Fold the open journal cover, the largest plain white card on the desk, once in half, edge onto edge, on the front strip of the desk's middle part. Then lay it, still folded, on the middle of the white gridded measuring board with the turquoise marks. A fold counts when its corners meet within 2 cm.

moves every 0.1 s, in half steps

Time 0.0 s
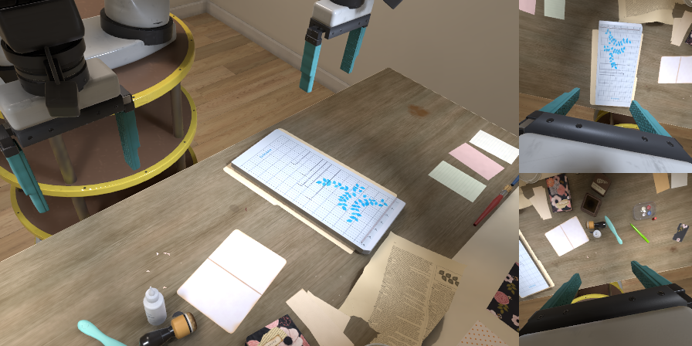C544 R454596340500600500425500434110e402486399 L542601421500600500425500434110e485488473

R498498501500500500489 L498498501500500500489
R492510510503500497500 L492508488496498502500
R480530524507500490472 L481522467494496505471
R467550539511502486500 L469536446491496509500
R457564550514504483462 L462548427486494513460
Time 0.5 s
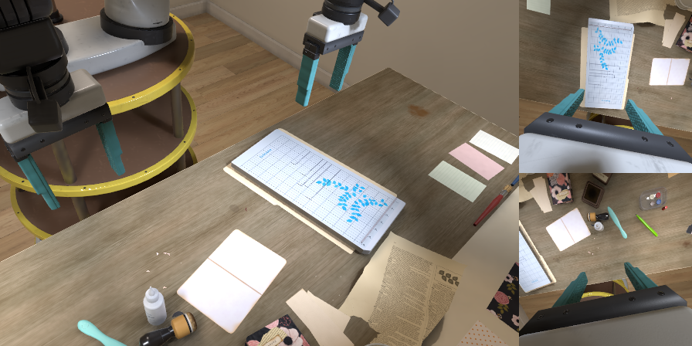C544 R449605346508600507425510435072e399486399 L537607412495600495427492432081e488490470

R455570556515504480500 L458554418484492514471
R454570558517502479483 L456554419484492514474
R454572558517502479500 L456552419482492513500
R454572558517502479483 L458554418482492513481
R454570558517502479500 L458554418482492515500
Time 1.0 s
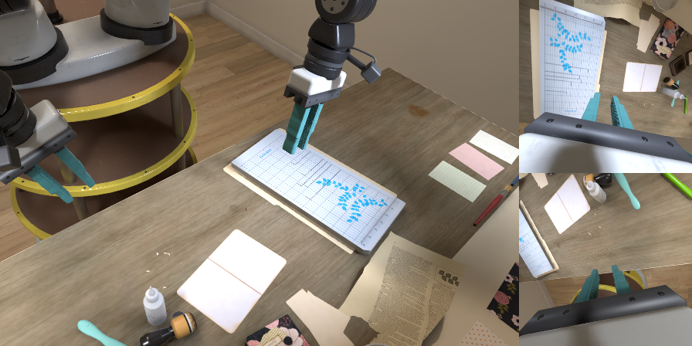C544 R436625362527594521427534440030e390488392 L526622389483596479435473429025e497500460

R453570556517502479480 L459552415482492515475
R456566553517504479500 L461552419479490516500
R461562550518504477491 L460554422477488517500
R467562548518502477500 L463560429479490516500
R472568546515502480500 L468568433483494512500
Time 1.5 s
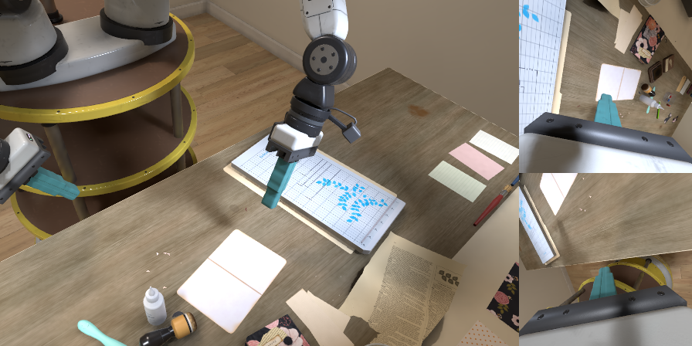C544 R427642374544583534434556449000e375502373 L516637369472588463446453430000e509515453

R485580540512502483500 L475568445486494508500
R499588531512502483500 L481562463488494508500
R510580522511502486500 L487552477490496507500
R514562516508502490500 L493538485492496506500
R509536509504500494500 L497520493
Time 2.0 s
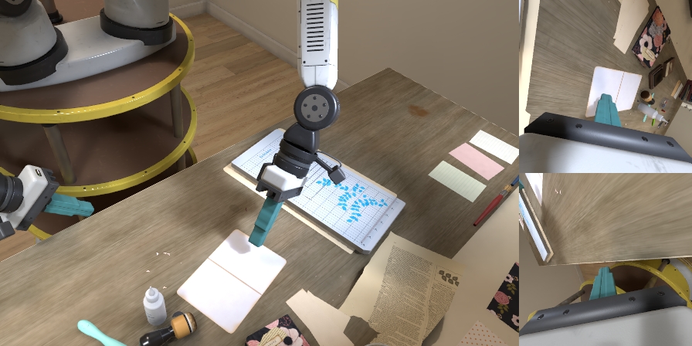C544 R427664382556571542443570458000e361530354 L511653359467582453453443433000e518532449

R502512504501500497500
L499500503
hold
hold
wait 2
R500498504 L499496503
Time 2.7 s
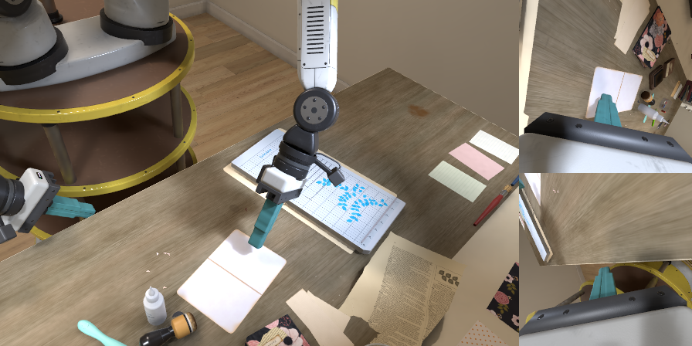C544 R427665382557571542443571458000e361533353 L511653359467582453453443433000e519533449

L500496504
hold
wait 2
L501500502
L503504501
L503506503
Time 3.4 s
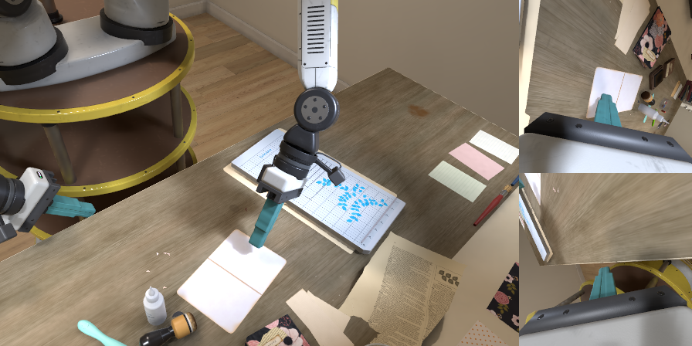C544 R427665382557571542443571458000e360533353 L512654359467582453453443433000e519533449

L505506502
L505504502
L505506502
L503506503
L502508504
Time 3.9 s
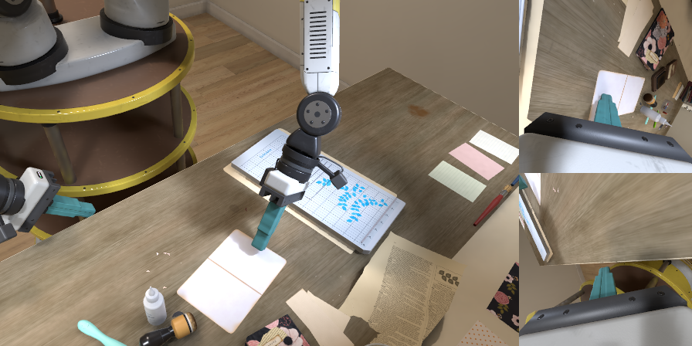C544 R427665382557571542443571458000e360533353 L513656359467582453453443433000e520535449

L499510503
L499510503
L499510503
L501510502
L499498503
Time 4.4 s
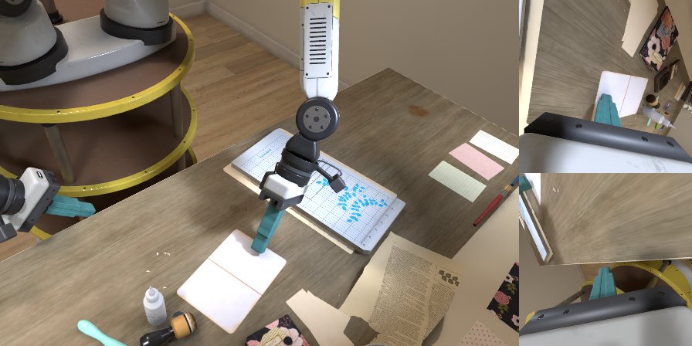C544 R427665382557571542443571458000e360533353 L513658359467582453453443433000e520537449

hold
hold
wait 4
L501500502
L503502503
L515502513500504500500
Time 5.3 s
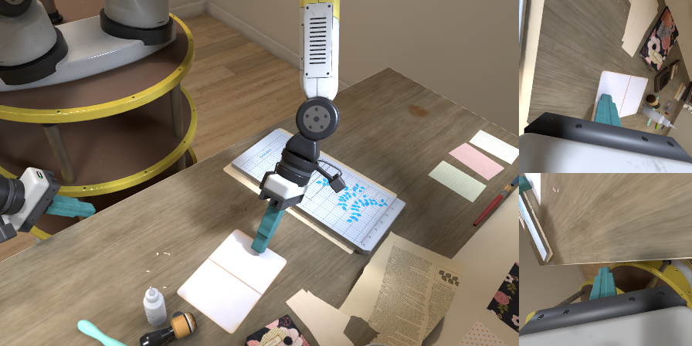C544 R427665382557571542443571458000e360533353 L513658359467582453453443433000e520537449

L527502530500506500500
L518502558500506500500
L497504580500506500500
L471504586500506500500
L449504582
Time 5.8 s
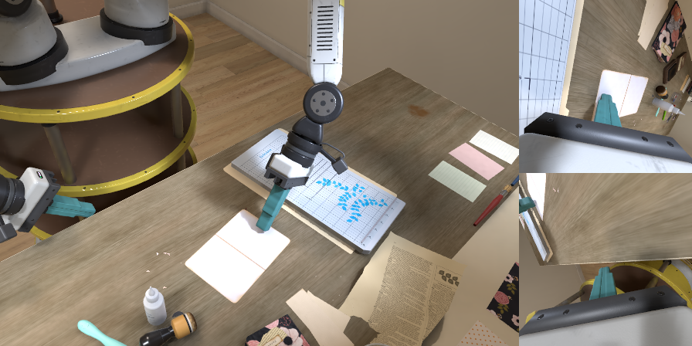C544 R427665382557571542443571458000e360533353 L514658374465582454449442436000e524534460

L438504576501504502500
L432504573501506502500
L428504568500508500500
L423504562502508499500
L417504555503508501500
